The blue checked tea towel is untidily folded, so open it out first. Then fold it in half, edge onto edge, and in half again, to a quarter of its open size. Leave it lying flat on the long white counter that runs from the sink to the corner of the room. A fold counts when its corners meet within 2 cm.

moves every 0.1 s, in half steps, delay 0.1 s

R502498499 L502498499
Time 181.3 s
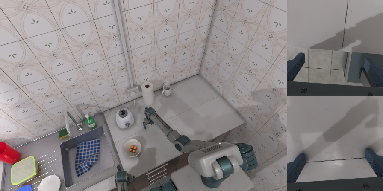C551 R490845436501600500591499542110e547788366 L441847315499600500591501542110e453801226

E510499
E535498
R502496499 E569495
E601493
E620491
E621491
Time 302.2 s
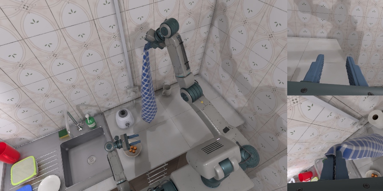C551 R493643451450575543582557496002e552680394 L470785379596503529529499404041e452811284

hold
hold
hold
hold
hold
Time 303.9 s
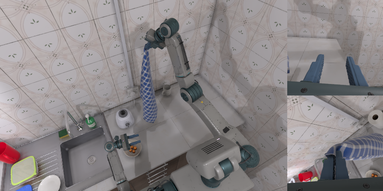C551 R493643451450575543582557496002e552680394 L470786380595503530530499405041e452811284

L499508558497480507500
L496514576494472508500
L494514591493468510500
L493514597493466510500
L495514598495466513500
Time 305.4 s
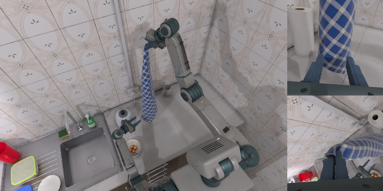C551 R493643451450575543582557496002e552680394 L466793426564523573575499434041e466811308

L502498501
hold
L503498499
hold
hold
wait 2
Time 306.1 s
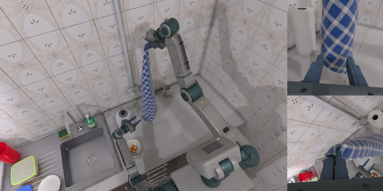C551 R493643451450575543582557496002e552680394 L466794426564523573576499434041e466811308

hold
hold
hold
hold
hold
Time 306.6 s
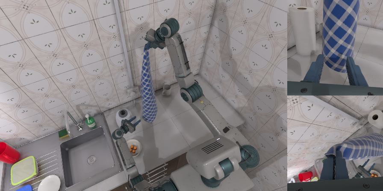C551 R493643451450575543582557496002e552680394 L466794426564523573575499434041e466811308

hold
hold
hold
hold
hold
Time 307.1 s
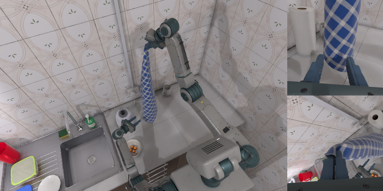C551 R493643451450575543582557496002e552680394 L466794426564523573575499434041e466811308

hold
R502496496503496497500
R502496496507490494500
R502496494513482490500
R502496494516476487500
R501496494520470484500
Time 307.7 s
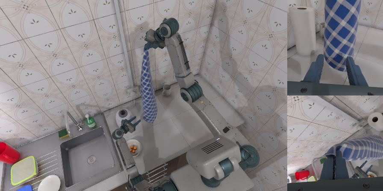C551 R493643451450575543584554505002e552680394 L466794426564523573575499434041e466811308

R501498494520468483500
R501496494522468483500
R501496492522468483500
R501496492522468483500
R501496492522468483500
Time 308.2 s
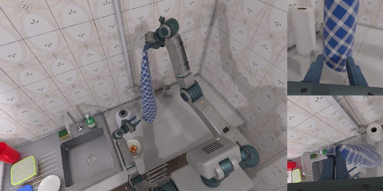C551 R492642450449574543586542530002e552681394 L466794426564523573575499434041e466811308

R501496492522468483500
R501496494522468483500
R502496494520468483500
R502496494521468481500
R502496494521468481500
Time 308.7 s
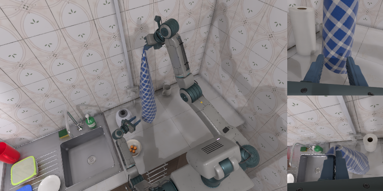C551 R492642449448574543581526553002e552681394 L466794426564523573575499434041e466811308

R503494493522468483500
R501494492522468483500
R501494494522468483500
R501496494522468483500
R501496494522468483500
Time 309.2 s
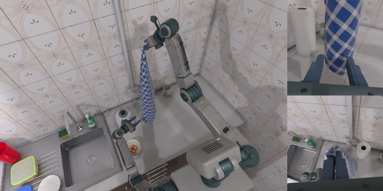C551 R491642448447574542569508572002e551680394 L466794426564523573575499434041e466811308

R502496494519472486500
R502498494514478488500
R504498495509486493500
hold
hold
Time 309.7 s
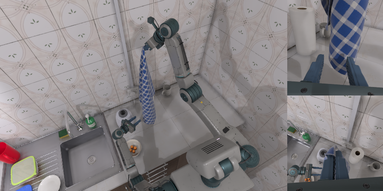C551 R491642447447573542559496581002e551681394 L466794426564523573575499434041e466811308

R503496497
hold
hold
hold
hold
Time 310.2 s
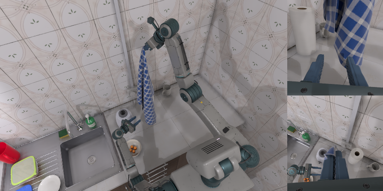C551 R491642447447573542558496581002e551681394 L466794426564523573575499434041e466811308

hold
hold
hold
hold
hold
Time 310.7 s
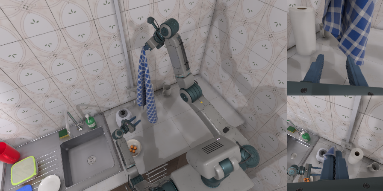C551 R491642447447573542558496581002e551681394 L466794426564523573575499434041e466811308

hold
hold
hold
hold
hold
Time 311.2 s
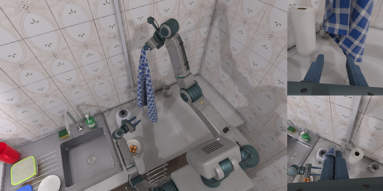C551 R491642447447573542558496581002e551681394 L466794426564523573575499434041e466811308

R503498497
hold
hold
hold
hold
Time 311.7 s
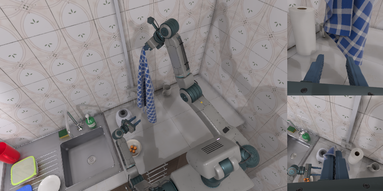C551 R491642448447573542558496581002e551681394 L466794426564523573575499434041e466811308

hold
hold
hold
hold
hold
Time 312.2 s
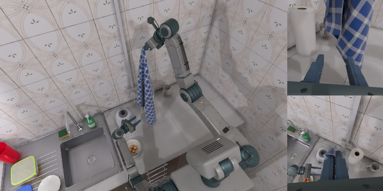C551 R491642447447573542558496581002e551681394 L466794426564523573575499434041e466811308

hold
hold
hold
hold
hold
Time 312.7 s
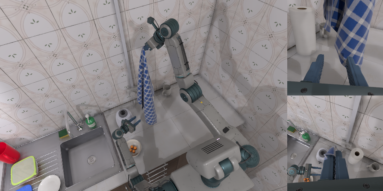C551 R491642447447573542558496581002e551681394 L466794426564523573575499434041e466811308

hold
hold
hold
hold
hold
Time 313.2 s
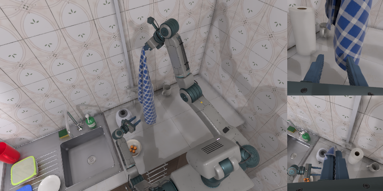C551 R491642447447573542558496581002e551681394 L466794426564523573575499434041e466811308

hold
hold
hold
hold
hold
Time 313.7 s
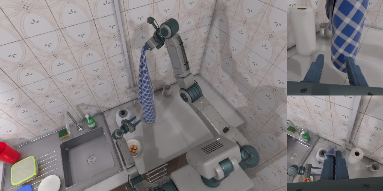C551 R491642447447573542558496581002e551681394 L466794426564523573575499434041e466811308

hold
hold
hold
hold
hold
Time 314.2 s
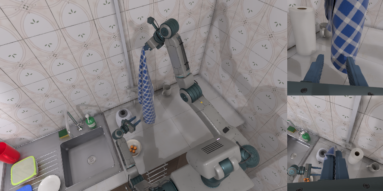C551 R491642447447573542558496581002e551681394 L466794426564523573575499434041e466811308

hold
hold
hold
hold
hold
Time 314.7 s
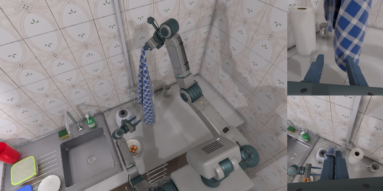C551 R491642447447573542558496581002e551681394 L466794426564523573575499434041e466811308

hold
hold
hold
hold
hold
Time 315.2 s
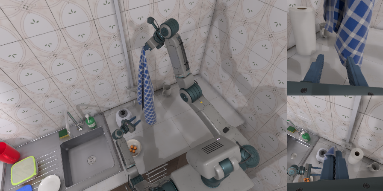C551 R491642447447573542558496581002e551681394 L466794426564523573575499434041e466811308

hold
hold
hold
hold
hold
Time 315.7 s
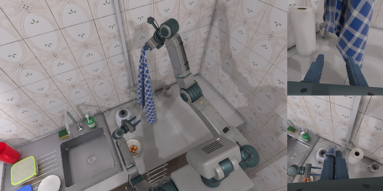C551 R491642447447573542558496581002e551681394 L466794426564523573575499434041e466811308

hold
hold
hold
hold
hold
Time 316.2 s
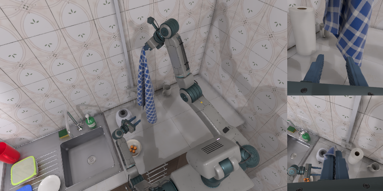C551 R491642447447573542558496581002e551681394 L466794426564523573575499434041e466811308

hold
hold
hold
hold
hold
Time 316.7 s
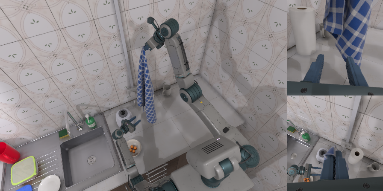C551 R491642447447573542558496581002e551681394 L466794426564523573575499434041e466811308

hold
hold
hold
hold
hold
hold
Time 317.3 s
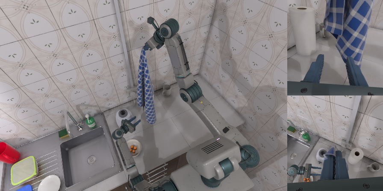C551 R491642447447573542558496581002e551681394 L466794426564523573575499434041e466811308

hold
hold
hold
R503496497503494497500
R502496494509490495500
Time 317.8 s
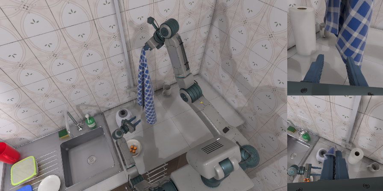C551 R491642447447573542558495581002e551681394 L466794426564523573575499434041e466811308

R502496494514482493500
R503498493519474491500
R501498492523470488500
R501498494525468487500
R501498494525468487500
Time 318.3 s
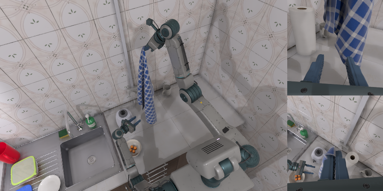C551 R491642447444572542542480589002e551682394 L466794426564523573575499434041e466811308

R501498494525468487500
R501500492525468487500
R501498492524468489500
R501498492524466489500
R501498492524466489500
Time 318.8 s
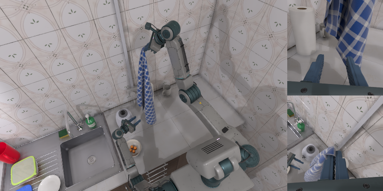C551 R490642446441569542520462591002e551685395 L466794426564523573575499434041e466811308

R503498493525466487500
R503498493525468487500
R503498493525468487500
R503498493525468487500
R501498492525468487500
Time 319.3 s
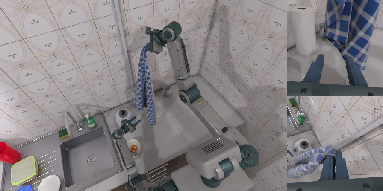C551 R490643445438568540496447585002e551686396 L466794426564523573575499434041e466811308

R501498492525468487500
R501498492524468489500
R503498493524468489500
R503498493524466489500
R503498493525466487500
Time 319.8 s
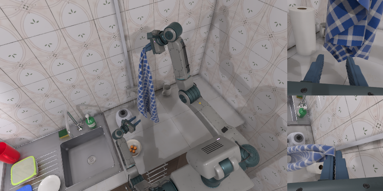C551 R490643444435567538477436573002e551688397 L466794426564523573575499434041e466811308

R503498493525466487500
R503498493525468487500
R503500493525468487500
R502500490525468487500
R502500490523468486500
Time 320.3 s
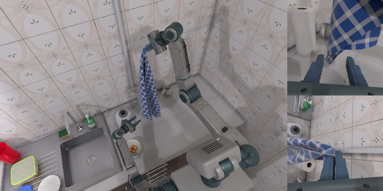C551 R490643443433566534456428554002e551688397 L466794426564523573575499434041e466811308

R501498492523468488500
R503498493520472489500
R505498493517478492500
R504500495511486494500
hold
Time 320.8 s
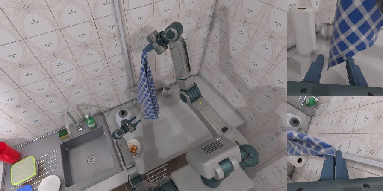C551 R490644442432567531443426536002e552688397 L466794426564523573575499434041e466811308

R503498497
hold
hold
hold
hold
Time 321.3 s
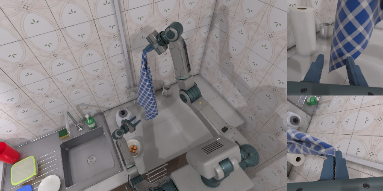C551 R490644442433567531442426534002e552688397 L466794426564523573575499434041e466811308

hold
hold
hold
hold
hold
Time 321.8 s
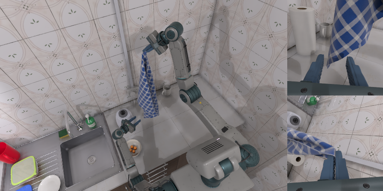C551 R490644442433567531442426535002e552688397 L466794426564523573575499434041e466811308

hold
hold
hold
hold
hold
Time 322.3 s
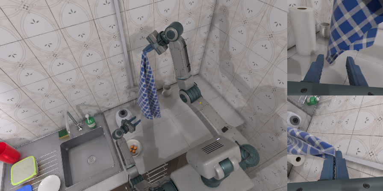C551 R490644442433567531442426535002e552688397 L466794426564523573575499434041e466811308

hold
hold
hold
hold
hold
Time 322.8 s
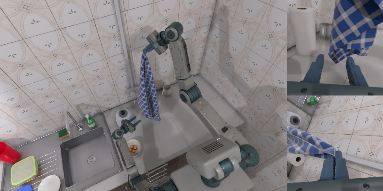C551 R490644442433567531442426535002e552688397 L466794426564523573575499434041e466811308

hold
hold
hold
hold
hold
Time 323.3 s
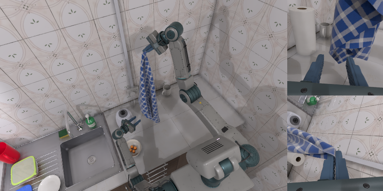C551 R490644442433567531442426535002e552688397 L466794426564523573575499434041e466811308

hold
hold
hold
hold
hold
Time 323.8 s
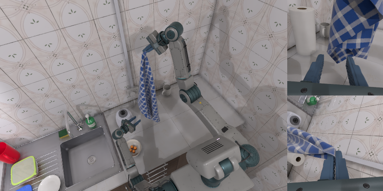C551 R490644442433567531442426535002e552688397 L466794426564523573575499434041e466811308

hold
hold
hold
hold
hold
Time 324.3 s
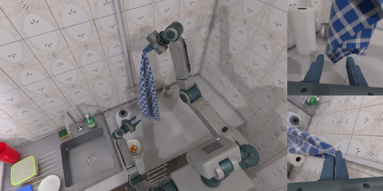C551 R490644442433567531442426535002e552688397 L466794426564523573575499434041e466811308

hold
hold
hold
hold
hold
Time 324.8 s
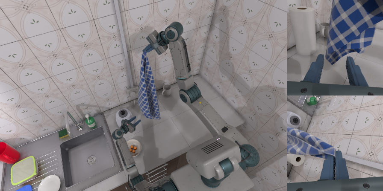C551 R490644442433567531442426535002e552688397 L466794426564523573575499434041e466811308

hold
hold
hold
hold
hold
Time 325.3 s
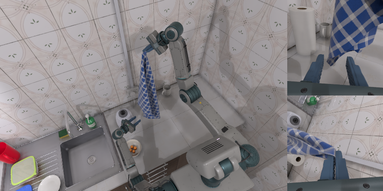C551 R490644442433567531442426535002e552688397 L466794426564523573575499434041e466811308

hold
hold
hold
hold
hold
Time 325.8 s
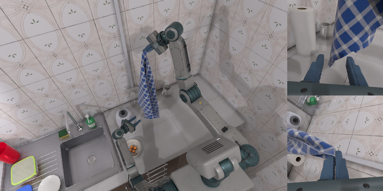C551 R490644442433567531442426535002e552688397 L466794426564523573575499434041e466811308

hold
hold
hold
hold
hold
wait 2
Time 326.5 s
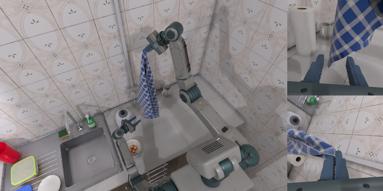C551 R490644442433567531442426535002e552688397 L466794426564523573575499434041e466811308

hold
hold
hold
hold
hold
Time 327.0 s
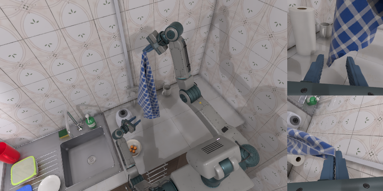C551 R490644442433567531442426535002e552688397 L466794426564523573575499434041e466811308

hold
hold
hold
hold
hold
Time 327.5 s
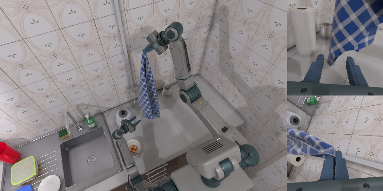C551 R490644442433567531442426535002e552688397 L466794426564523573575499434041e466811308

hold
hold
hold
hold
hold
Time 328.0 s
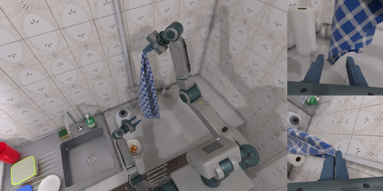C551 R490644442433567531442426535002e552688397 L466794426564523573575499434041e466811308

hold
hold
hold
hold
hold
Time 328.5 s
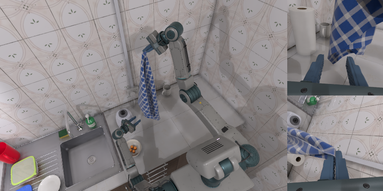C551 R490644442433567531442426535002e552688397 L466794426564523573575499434041e466811308

hold
hold
hold
hold
hold
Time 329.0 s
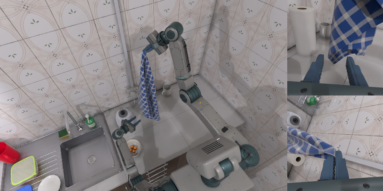C551 R490644442433567531442426535002e552688397 L466794426564523573575499434041e466811308

hold
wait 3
R503496497497502503500 L502496494500498500500
R503496497494508504500 L503496493503494499503
R503496499491514507500 L505496487503490499500
R503496499486518507500 L506494485505486498500
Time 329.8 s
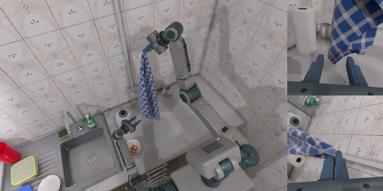C551 R490644442432567531445426538002e552688397 L466794425562523575577499436041e467811306

R503496499483520508500 L508494482506484496500
R504496500482522507500 L508494482508482497503
R504496500481524509500 L508494482508482497495
R504498500481524509500 L508494482506482496500
R504498500481524509500 L508494482506482496500
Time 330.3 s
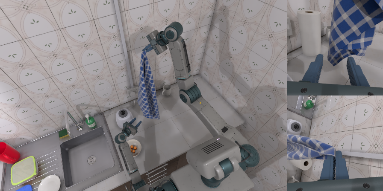C551 R490643443434567533457429556002e552688397 L467793422553518583584500446042e471815299

R504496500481524509500 L509494480506482496504
R504496500481524509500 L510494481506482496500
R504496500483524510500 L510494481508482497500
R504496500483522510500 L510494481508482497500
R504496500483522510500 L510496481508482497500
